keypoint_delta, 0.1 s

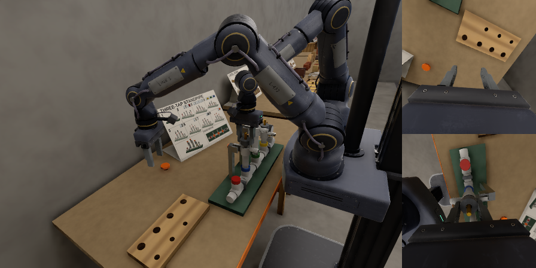R 136 402 718, 0 100 0, -80 0 60, 39. L -193 387 617, 0 100 1, -28 1 -96, 56. Base. Camera 628, -4 45 89, 100 9 0

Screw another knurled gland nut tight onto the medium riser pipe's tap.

R500500500487499501515499500 L500500500 B500500500
